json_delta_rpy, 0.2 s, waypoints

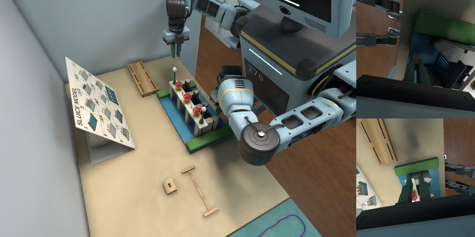R 363 -333 235, 1 0 -100, -100 0 -1, 16. L 276 -38 92, 1 0 -100, 100 0 1, 7. Base. Camera 710 382 757, -28 -54 -79, -90 44 1

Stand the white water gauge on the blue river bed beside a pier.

{"right": {"position": {"x": 0.1, "y": -0.1, "z": 0.0}}, "left": {"grip": 0.20}}
